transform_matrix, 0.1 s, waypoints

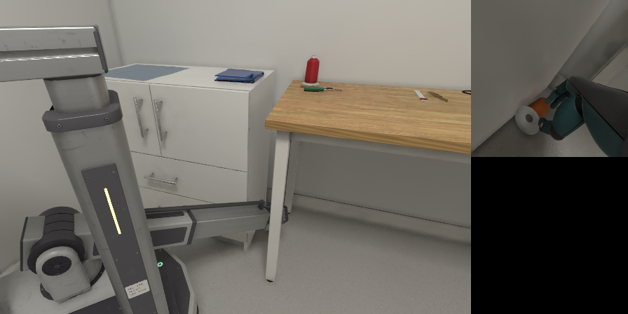R 266 -788 105, 28 0 -96, 83 -50 25, 30, tips 15 25 122, 21 70 123, 4 70 122, -13 71 120, -27 72 108. Camera -556 -218 1013, 79 -37 -49, -43 -90 -1
matrix: 0.482 0.828 0.285 0.266 0.864 -0.503 0.001 -0.788 0.144 0.245 -0.959 0.105; gripper: 0.030; thumb: 0.015 0.025 0.122; index: 0.021 0.070 0.123; middle: 0.004 0.070 0.122; ring: -0.013 0.071 0.120; little: -0.027 0.072 0.108

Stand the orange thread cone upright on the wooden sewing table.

matrix: 0.485 0.814 0.321 0.276 0.857 -0.515 0.011 -0.789 0.174 0.269 -0.947 0.085; gripper: 0.031; ring: -0.012 0.071 0.119
